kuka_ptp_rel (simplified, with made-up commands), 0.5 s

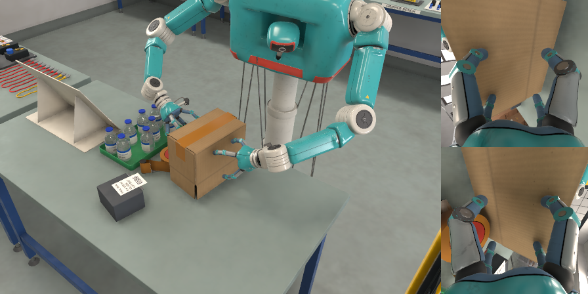R joints 24 53 -51 91 121 -41 -39, 411 -185 148, 13 85 -51, 76 24 61, 110, tips 0 -62 123, 60 0 123, 0 62 123, -62 0 123. L joints 34 19 -37 66 95 -67 -38, 444 25 144, -13 -86 -50, -65 46 -61, 110, tips 0 62 123, 61 0 123, 0 -62 123, -61 0 123. Torso joints 643. Base. Camera 1299 558 969, -66 -44 -61, -56 83 1

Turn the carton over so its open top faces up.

R: PTP_REL {A1 -6.04, A2 -9.06, A3 11.10, A4 -8.44, A5 14.58, A6 -11.74, A7 -12.62}
R: GRIP(110.3)
R: SET_index({index_x 1.3, index_y 0.0, index_z 0.7})
R: SET_middle({middle_x 0.0, middle_y 0.8, middle_z 0.9})
L: PTP_REL {A1 -2.15, A2 -4.44, A3 8.04, A4 -8.19, A5 13.42, A6 -6.80, A7 -8.50}
L: GRIP(110.6)
